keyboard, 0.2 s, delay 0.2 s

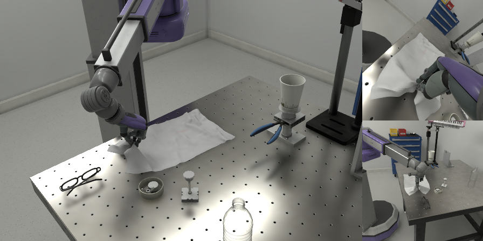R -191 753 1032, -4 100 -2, 86 5 51, 0, tips 15 39 122, 24 48 119, 6 49 123, -8 28 65, -17 31 57. Camera 805, -3 55 84, 100 5 0

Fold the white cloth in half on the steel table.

-
